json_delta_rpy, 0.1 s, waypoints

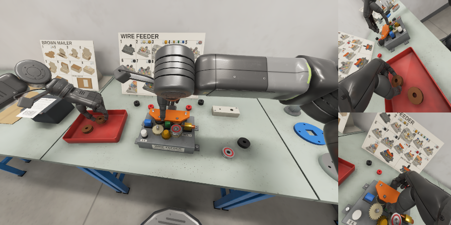R 460 80 107, 1 14 -99, 100 4 2, 58, tips 15 11 124, 21 83 126, 4 83 125, -12 84 122, -27 85 109. L 446 352 39, 0 0 -100, -26 97 0, 20, tips 15 -22 124, 15 -70 126, 7 -45 63, -10 -43 56, -22 -42 51. Base. Head 8 35. Camera 170 15 393, 69 11 -72, 14 -99 -2

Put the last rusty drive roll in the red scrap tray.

{"right": {"position": {"x": -0.1, "y": 0.5, "z": -0.3}, "rotation": {"roll": 0.0, "pitch": -0.1, "yaw": -0.1}, "thumb": {"thumb_x": 0.1, "thumb_y": -0.3, "thumb_z": 0.0}, "index": {"index_x": 0.0, "index_y": -0.5, "index_z": 0.0}, "middle": {"middle_x": 0.0, "middle_y": 0.5, "middle_z": 0.0}, "ring": {"ring_x": 0.0, "ring_y": -0.2, "ring_z": 0.0}, "little": {"little_x": -0.3, "little_y": 0.9, "little_z": -0.2}}, "left": {"position": {"x": -0.7, "y": -0.2, "z": -10.4}, "rotation": {"roll": -0.2, "pitch": 0.3, "yaw": -0.5}, "grip": 0.06, "thumb": {"thumb_x": 0.9, "thumb_y": -14.8, "thumb_z": -2.6}, "index": {"index_x": 1.7, "index_y": 14.6, "index_z": -3.4}, "middle": {"middle_x": 0.0, "middle_y": 0.0, "middle_z": -0.1}, "ring": {"ring_x": -0.1, "ring_y": -0.2, "ring_z": -0.1}, "little": {"little_x": 0.7, "little_y": 0.8, "little_z": 0.7}}, "base": {"forward": 0.3, "left": 0.0, "turn_left": 0.0}, "head": {"pan": 0.3, "tilt": 0.3}}
